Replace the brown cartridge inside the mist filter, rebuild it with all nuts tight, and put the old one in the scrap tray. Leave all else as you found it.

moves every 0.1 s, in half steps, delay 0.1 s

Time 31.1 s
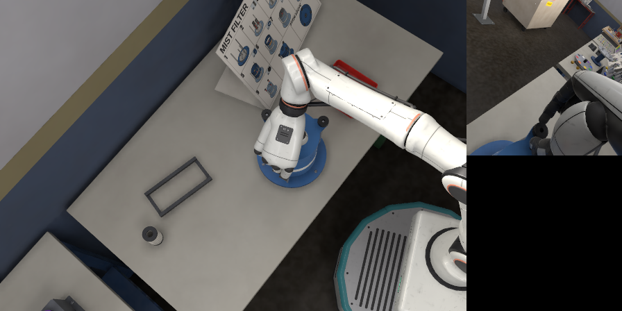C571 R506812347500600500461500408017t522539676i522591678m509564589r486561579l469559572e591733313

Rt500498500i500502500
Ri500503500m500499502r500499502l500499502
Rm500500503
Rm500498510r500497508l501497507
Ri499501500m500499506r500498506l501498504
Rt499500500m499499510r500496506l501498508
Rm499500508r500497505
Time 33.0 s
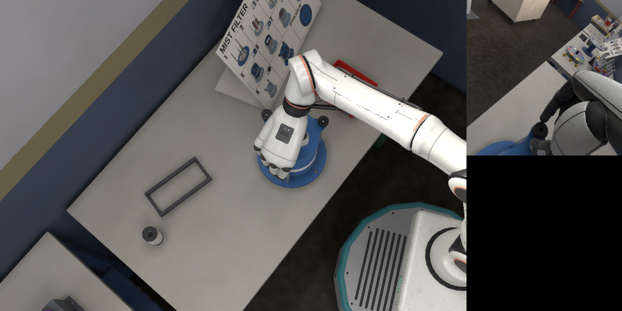C571 R506812347500600500444501417018t521538676i521595678m509561605r486557594l470556585e595731310

R502498499499538502500
R502498499499538502500
R502498499502540501500
R504498499502540501500
R503498497501538502500
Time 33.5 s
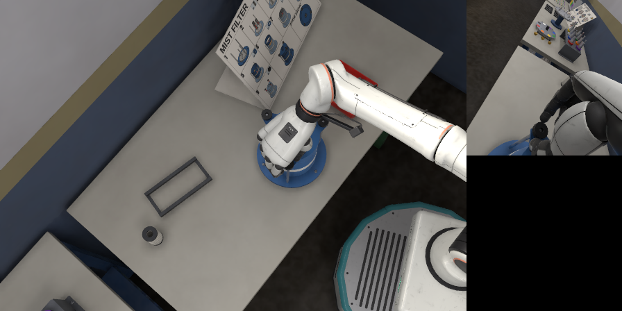C571 R506812346501600500418501443018t521538676i521595678m509561605r486557594l470556585e604728302

R502498499501538502500
R502498499501540502500
R502498499502540501500
R502498499502540501500
R501498498501540502500
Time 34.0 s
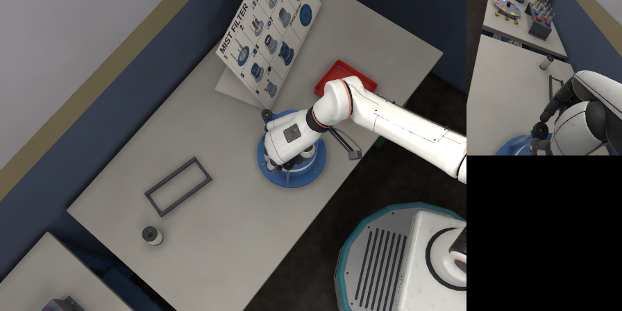C571 R506812346501600500403501478018t521538676i521595678m509561605r486557594l470556585e613726294

R502498499501542502500
R502500499502546501500
R501500498502548501500
R501498498502544501500
R502498499502536501500
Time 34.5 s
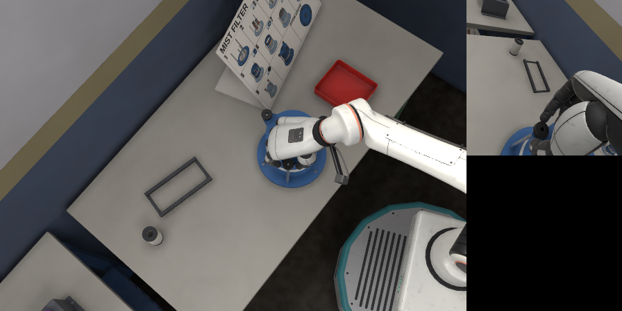C571 R506812346500600499402501520018t521538676i521595678m509561605r486557594l470556585e621726287

R501498498502530501500
R500498500502526501500
R500498500502524501500
R502500501502526499500
R502500499501526498500
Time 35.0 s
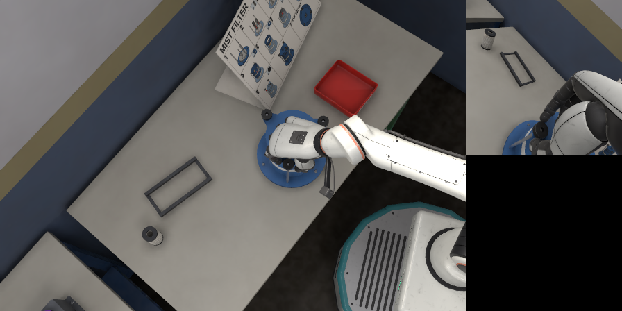C571 R505812346500600500411500545018t521538676i521595678m509561605r486557594l470556585e624726285

R501498498500526500500
R500498500500526500500
R502500501502524499500
R502500501502524499500
R500500500500524500500
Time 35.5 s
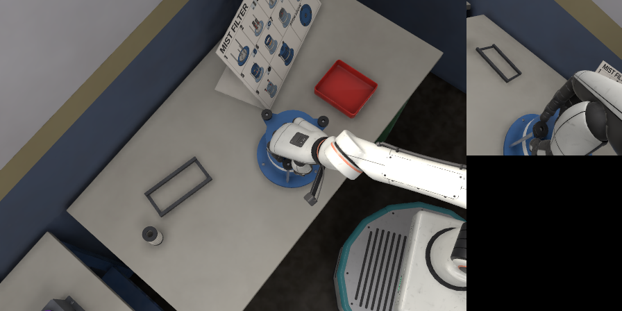C571 R505812346500600500425500566018t521538676i521595678m509561605r486557594l470556585e625726286

R500498500500524500500
R500500500501524498500
R502500501501526498500
R500500500500532500500
R500498500500538500500
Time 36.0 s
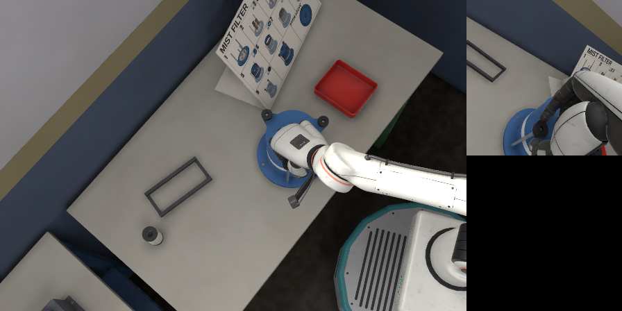C571 R505812346500600500445500583018t521538676i521595678m509561605r486557594l470556585e623726287

R500500500501540498500
R502500499501540498500
R500500500501538498500
R500500500501536498500
R500502500499536498500
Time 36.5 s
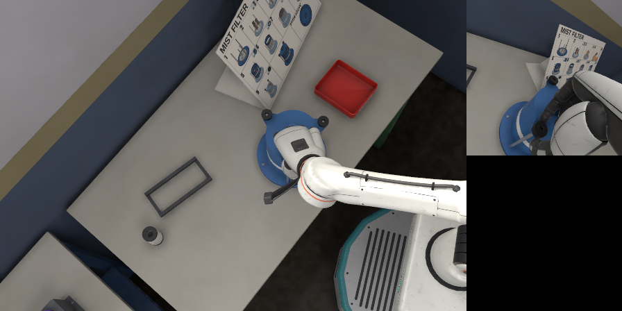C571 R505812347499600500479500598018t521538676i521595678m509561605r486557594l470556585e616726290

R502500501499538498500
R502500499499536498500
R501500498499536498500
R500502500499538498500
R500502500500538500500
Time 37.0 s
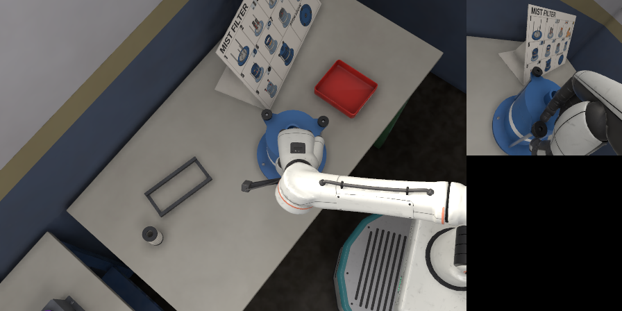C571 R505812347500600500515500599018t521538676i521595678m509561605r486557594l470556585e605727292

R502500501500536500500
R502500499499534498500
R502500501499522498500
R500502500
hold
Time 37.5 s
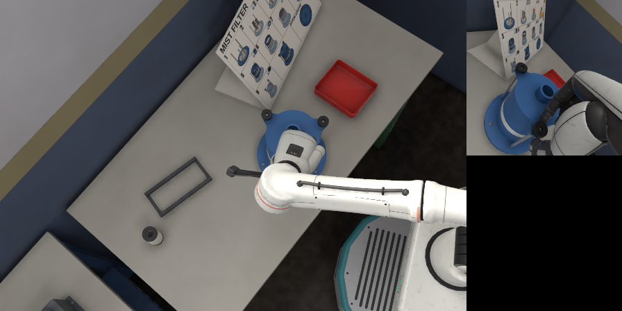C571 R505812347500600500539500592018t521538676i521595678m509561605r486557594l470556585e597728293

R502500499498500499500
hold
R504498501
hold
hold
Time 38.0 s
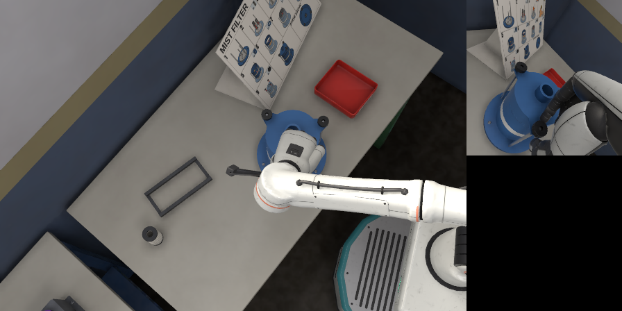C571 R505812347500600499539501592018t521538676i521594678m509562605r486557594l470556585e597728293

hold
Rt500504500i500494500
hold
Rt500504500i501494500
Rt500504500i500500499
hold
Rt500499500i500496499
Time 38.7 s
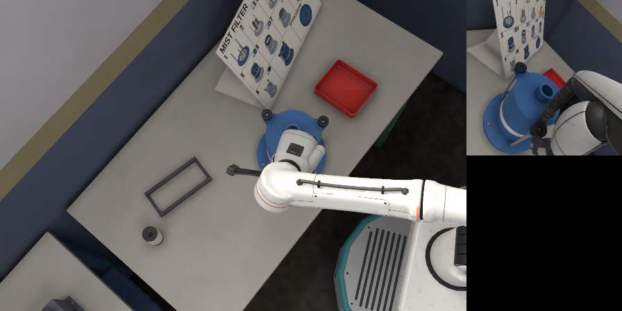C571 R505812347500600499539501592012t521543677i521592678m509562605r486557594l470556585e597728293

Rt500502499i501492499m500500499r500500499l500500499
Rt501506498i502488498m500500496r500500496l501500496
Rt501509498i502487497m500499495
Rm500500495r500500496l501501496
Rm500500495r500500496l501501496
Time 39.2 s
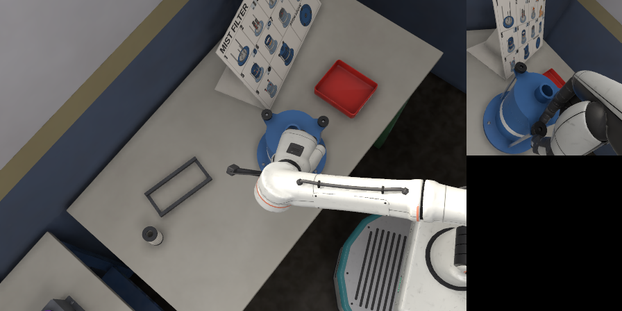C571 R505812347500600499539501592009t521545676i522589678m509561600r486557590l470556581e597728293

Rm500500496r500500496
R502500501m500500496r500501496l500501497
Rm500500496r500501496l500500497
Rt501507498i502490497m500500496r500501496l500501497
Rm500500496r499501496l500501497
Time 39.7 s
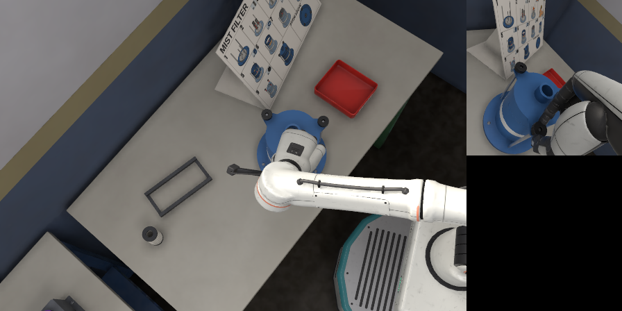C571 R505812347500600499539501592006t521546676i522586678m509562594r486558583l471557575e597728293

Ri501491498m500501496r499501497
Rr499502498l499501498
Rm500502498r500502498
Rl499501499
Rt501507498i501491497r500501499
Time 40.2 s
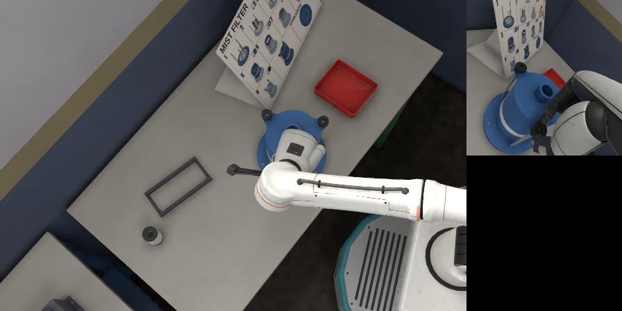C571 R505812347500600499539501592007t521546675i522586678m509564589r485561579l469559573e597728293

R502498501
R502498501500500500500t501507499
hold
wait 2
R502498501500498500500
R502498501500486500500
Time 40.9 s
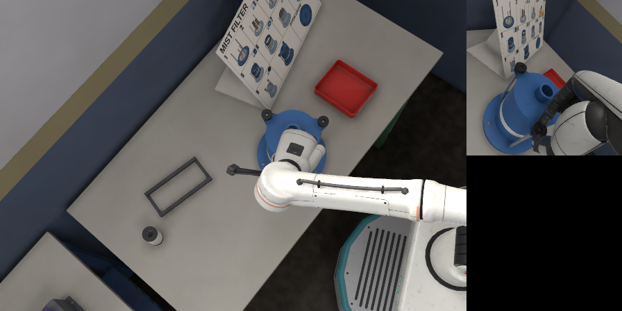C571 R505812347500600499538501592007t521546676i522585678m509564589r485561579l469559572e597728293

R502498501500472500500
R502498501500464500500
R502496501501462502500
R502496499501462502500
R502496499501462502500
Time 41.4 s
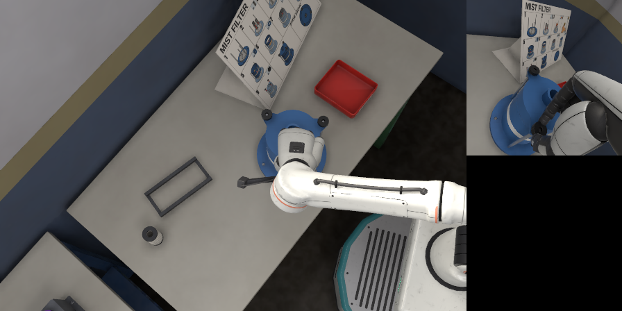C571 R505812347501600500506500600007t522547676i522585678m509564589r485561579l469559572e607726291

R502496501499462502500
R502496501500464500500
R502498501502464501500
R502498501501462502500
R502496501499462502500
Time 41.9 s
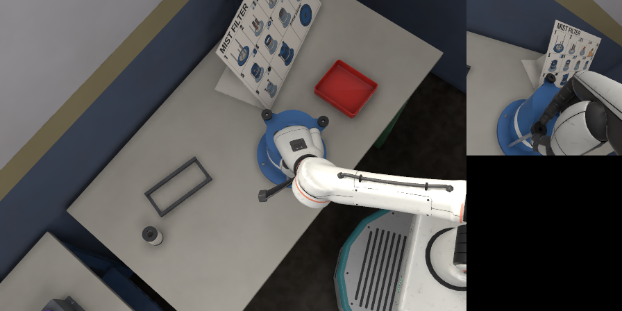C571 R505812347501600500470500596007t522547676i522586678m509564589r485561579l469559572e617726289

R502498501499462502500t499507498i502490498
R502498501499464502500
R502496499499470502500
R502498501499472502500
R502498499499472502500
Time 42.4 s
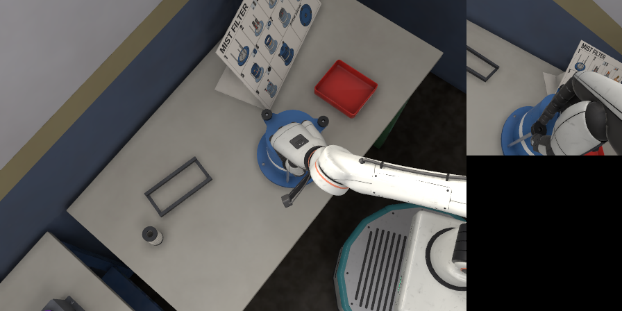C571 R505812347501600500441501581007t522547676i523586678m509564589r485561579l469559572e623726287

R502498501499472502500
R502498501499472502500
R502498501499472502500
R502498501499472502500
R502498501499474502500
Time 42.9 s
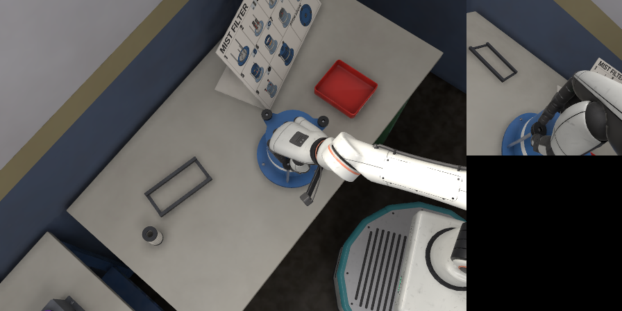C571 R505812347500600501421500562007t522546676i523585678m509564589r485561579l469559572e625726286

R502498501498474499500
R502498501498474499500
R502498501499472502500
R502498501499474502500
R502498501498474499500
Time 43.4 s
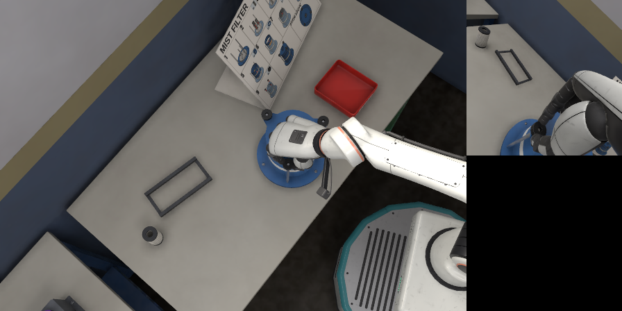C571 R505812347500600501408500540007t522546676i523585678m509564589r485561579l469559572e624726286

R502498501498472499500
R502498501498472499500
R502498499498474501500
R502498499498468501500
R502498501498460499500
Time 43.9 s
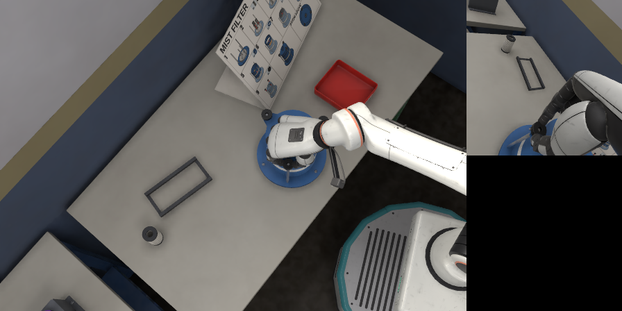C571 R505812347500600501401500513007t522547676i523586678m509564589r485561579l469559572e620726288

R500498500498456499500
R500498500498456499500
R502498501498456499500
R502498499498458499500
R500498500498460499500
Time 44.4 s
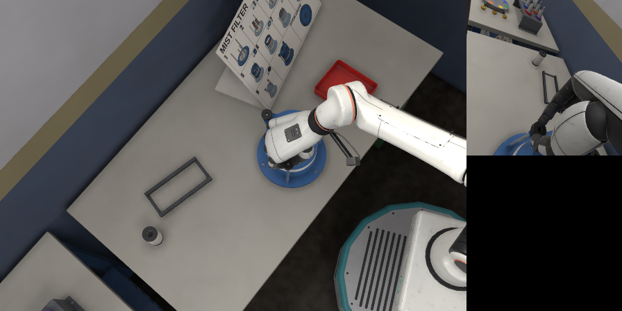C571 R505812347500600502404500472007t522546676i523585678m509564589r485561579l469559572e612726295

R500500500496460499500
R502498499496460499500
R502498501499460498500
R500498500499462498500
R501498498499462498500
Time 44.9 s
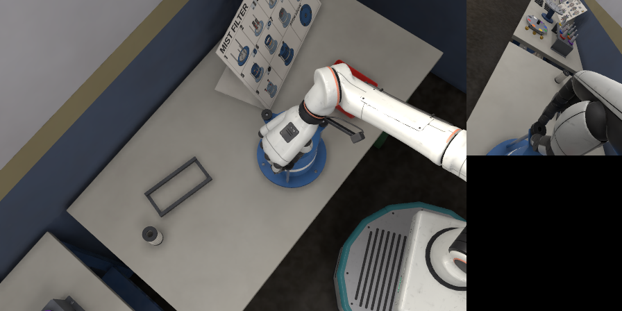C571 R505812347499600502421500439007t522546676i523585678m509564589r485561579l469559572e603728303

R502500499498462499500
R502500499499462498500
R502498501497462497500
R502498501497462497500
R501500498499462498500
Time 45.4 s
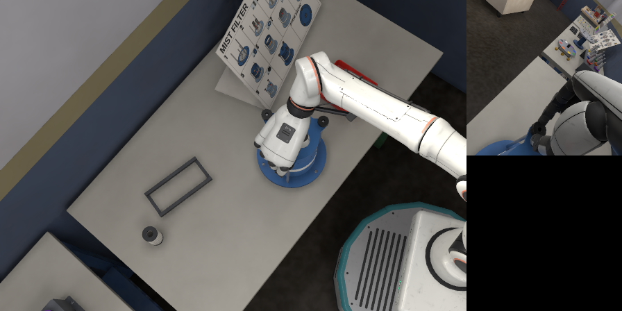C571 R505812347498600501448500414007t522546676i523585678m509564589r485561579l469559572e594732310

R501500498499468498500
R502498499499484498500
hold
hold
R502498499500500500500
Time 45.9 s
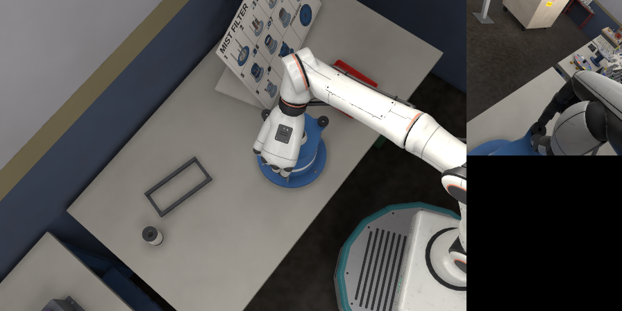C571 R505812347499600500461500408007t522546676i523585678m509564589r485561579l469559572e591734313

hold
R502496501
R502496501
hold
R502498499
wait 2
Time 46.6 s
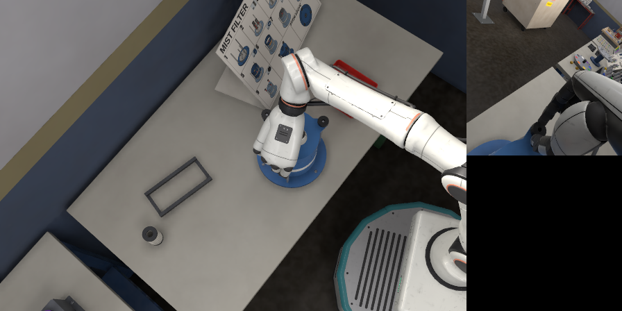C571 R505812347499600501461500408008t522546676i522586678m509564589r485561579l469559572e591734313

hold
hold
hold
hold
hold
hold
R502498501
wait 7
Rt500504499i500495498
Rt500501500i500499500
Rt500499500i500501500
Rt500498500i500501500
Rt500498500i500502500
Rt500497500i500502500
Rt500494500i500508500m500499505r500498505l500498504
Rt500496500i499506499m500498510r500496509l500498506
Rt500497500m500497511r501496509l500498506
Ri499501500m500500509r500499508l501499507
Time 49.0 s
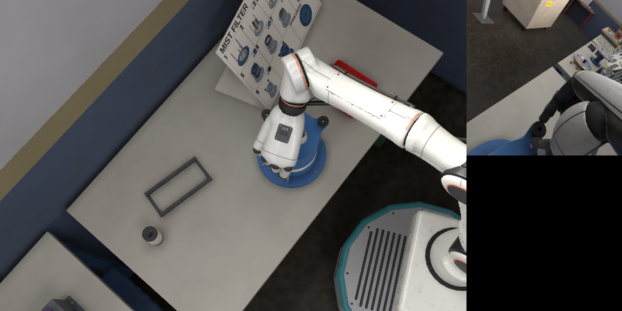C571 R505812347499600501461500408017t522539676i522594678m509562596r485558586l469557577e591734313

Rm500500503r500500506l501499506
Rm500500503
Rm500500503
Rr500500501l500499501
Rm500501502
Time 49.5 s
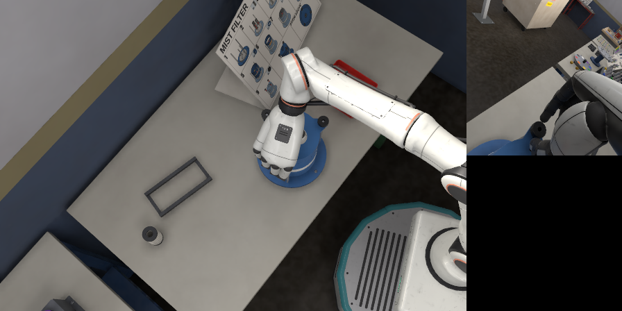C571 R505812347499600501461500408018t522539676i521595678m509561604r486557593l470556584e591734313

hold
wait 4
R502498499500508500500
R502498499500524500500
R504498499500534500500
R504498499499538502500
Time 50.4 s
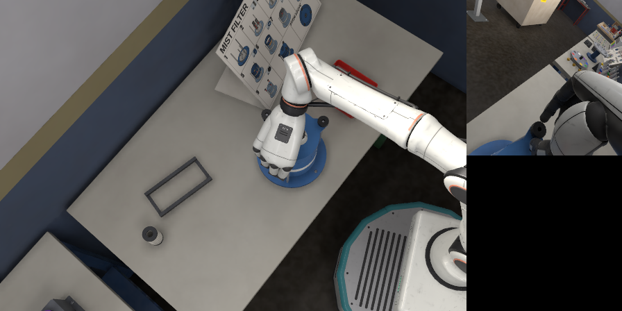C571 R505812347500600501451500413018t522539676i521595678m509562605r486557594l470555584e594732311

R505498497501538502500
R505498497501540502500
R502498499501540502500
R502498499501538502500
R502498499500538500500
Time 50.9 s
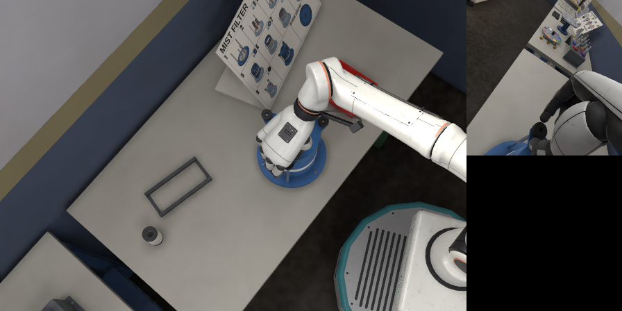C571 R506812347500600501423500437018t522539676i521595678m509562605r486557594l470555584e603728303

R502498499500538500500
R502498499501538502500
R504498499501540502500
R502498499501540502500
R502498499502540501500
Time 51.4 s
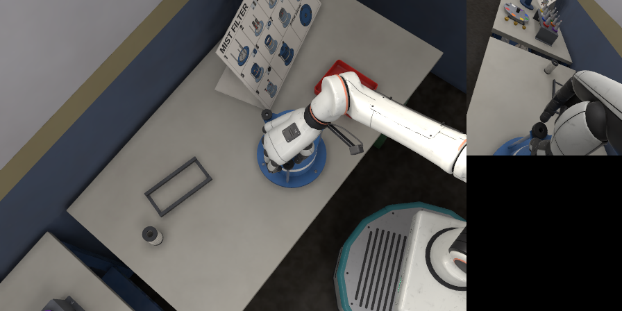C571 R506812346500600500405500470018t522539676i521595678m509562605r486557594l470555584e612726295

R502498499502540501500
R502498499502544501500
R502498499502546501500
R501498498502548501500
R501498498502542501500
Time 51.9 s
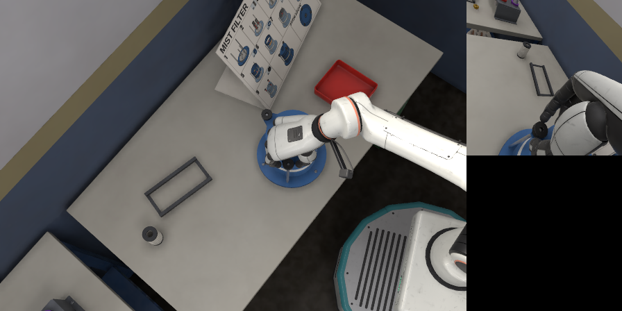C571 R506812346501600500401501511018t522539676i521595678m509562605r486557594l470555584e620726288

R501498498504532501500
R500498500504526501500
R500498500502524501500
R500500500500524500500
R500500500501526498500
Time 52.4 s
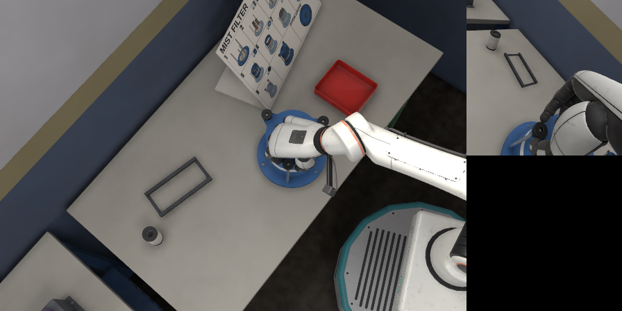C571 R505812346500600500408500540018t522539676i521595678m509562605r486557594l470555584e624726285

R502498501502526499500
R500498500502526501500
R500498500500524500500
R501500498500524500500
R502500499501526498500
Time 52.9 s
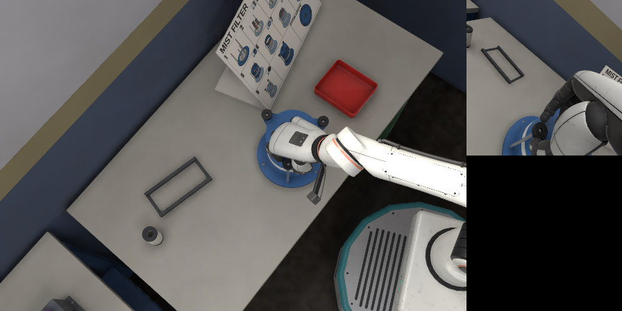C571 R505812346500600500421500561018t522539676i521595678m509562605r486557594l470555584e625726286

R502500501501526498500
R500498500500526500500
R500498500502524501500
R502500501502528499500
R502500501501534498500
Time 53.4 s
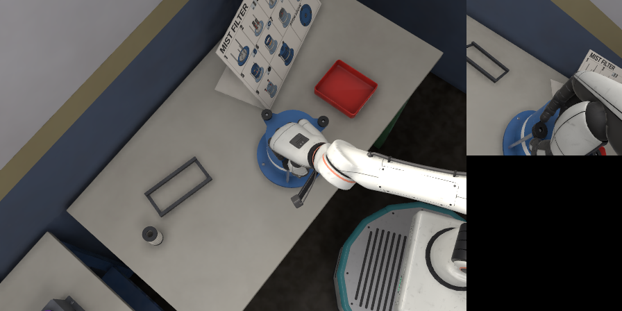C571 R505812347500600501439499579018t522539676i521595678m509562605r486557594l470555584e623726287

R500500500499538498500
R500500500501540498500
R500500500500540500500
R500500500500538500500
R500500500499536498500
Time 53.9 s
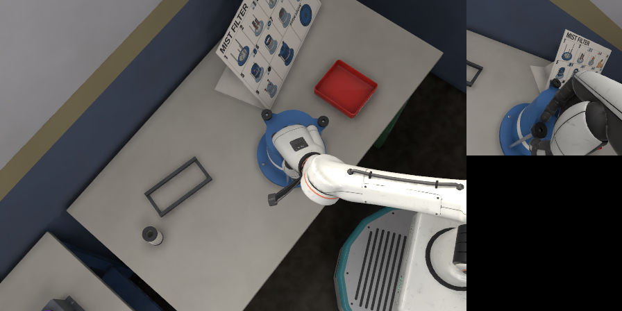C571 R505811347500600500472500596018t522539676i521595678m509562605r486557594l470555584e616726289

R500502500499536498500
R502502501499536498500
R502500501499536498500
R500500500501536498500
R501502498501538498500
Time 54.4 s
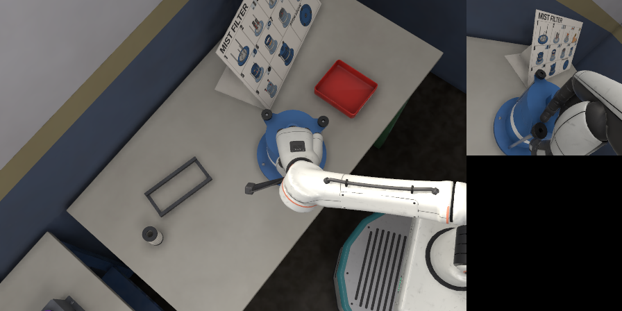C571 R505811347500600500507500600018t522539676i521595678m509562605r486557594l470555584e606727292

R501502498499538498500
R502500499499536498500
R502500501499530498500
R502502501498516499500
R502502501498506499500
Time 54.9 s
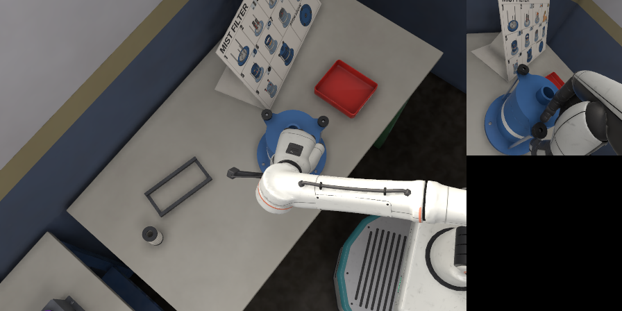C571 R504811347500600500538499592018t522539676i521595678m509562605r486557594l470555584e597728293

hold
hold
hold
R504498499
hold
hold
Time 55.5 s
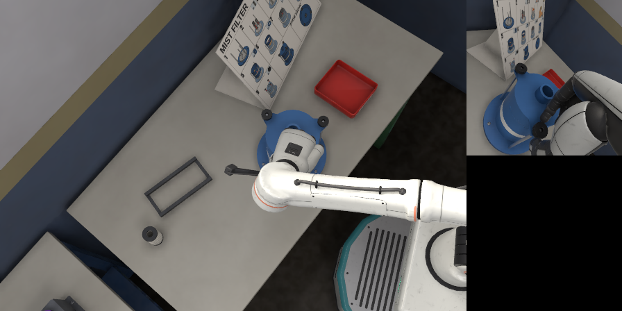C571 R505812347501600500539500592018t522539676i521595678m509562605r486557594l470555584e596729293

hold
Rt500504500i500495500
Ri501494500
Ri501494500
Rt500503500i501494500
Rt500503500i500499499
Rt499500500i500496499
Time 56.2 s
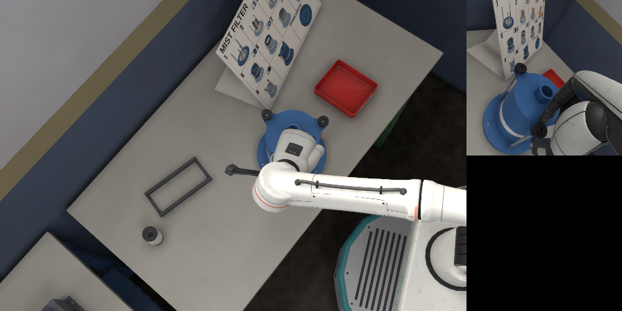C571 R505812347501600500539500592012t522543677i522590679m509562605r486557594l470555584e596729293

Rt500503499i500493498m500500498r500500498l500501499
Rt500507498i501489497m500499495r500500496l501500496
Rt501509498i502488497r500500496l501501496
Rm500500495r500500496l501501496
Rm500500495r500500496l501501496
Rr500501496
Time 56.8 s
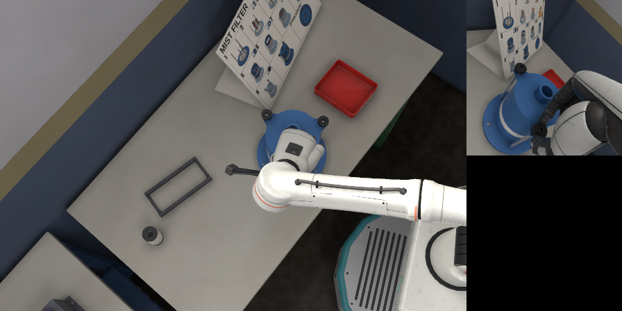C571 R505812347501600500539500592011t522543676i522588678m509562599r486557588l471557579e596729293

R502498501m500500496r500501496l500500497
Rm500500496r500501496l500500497
hold
Ri501489497m500500496r500501496l500501497
hold
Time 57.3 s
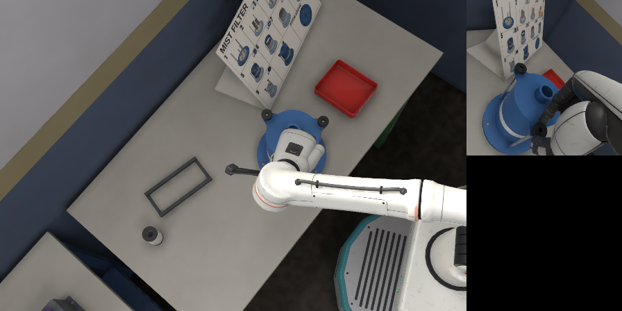C571 R505812347501600500539500592011t522543676i522588678m509562593r486558582l470557574e596729293

Rm500501497r500501497
Rm500502498r499502498l499501499
hold
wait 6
R500498500500494500500
R500498500500478500500
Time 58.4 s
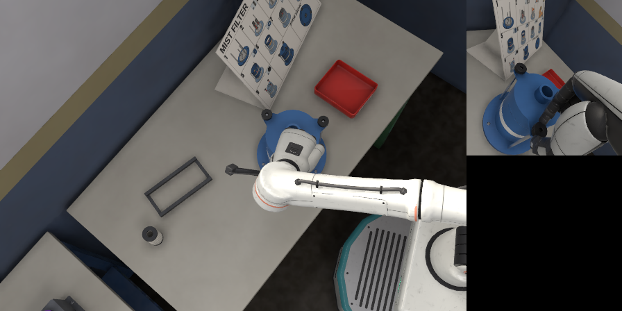C571 R505812347501600500538500592012t522543676i522588678m510564589r485561579l469559572e597728293

R502498501500466500500
R502498501500464500500
R502498501499464502500
R504498501499462502500
R504496499501462502500
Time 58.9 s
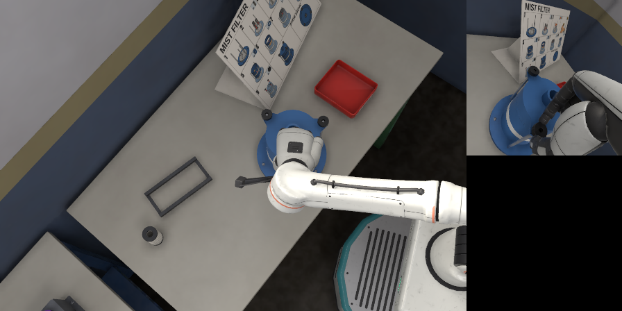C571 R505812347501600499508500600012t522543676i522588678m510564589r485561579l469559572e607726291

R502496499501464502500
R502498501499464502500
R502498501499464502500
R502496501499464502500
R502496501499464502500
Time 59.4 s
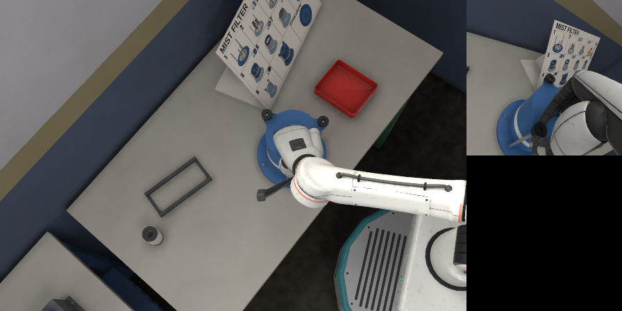C571 R505812347501600500472500596012t523543677i522588678m510564589r485561579l469559572e617726289

R502496501501462502500t499509497l501501500
R504496501501462502500
R502496501499464502500
R502496501499464502500
R502496501499466502500
